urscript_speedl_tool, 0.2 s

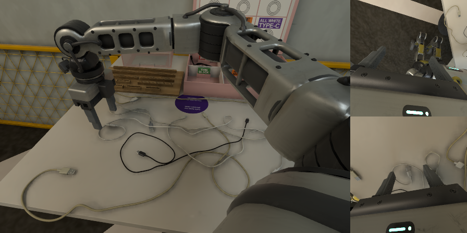R -200 319 358, 0 100 0, 24 0 97, 70. L -377 -53 -146, 0 100 0, 77 0 64, 110. Base. Head -40 42. Camera 359, 0 67 74, 100 0 0

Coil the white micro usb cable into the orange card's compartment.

speedl(in_tool([0.009, 0.003, -0.001, 0.00, 0.00, 2.12]), a=5) # right
rq_move(92) # right
speedl(in_tool([0.000, 0.000, 0.000, 0.00, 0.00, 0.00]), a=5) # left
rq_move(0) # left
set_base([0.000, 0.000, 0.00])
set_head([0.00, 0.00])
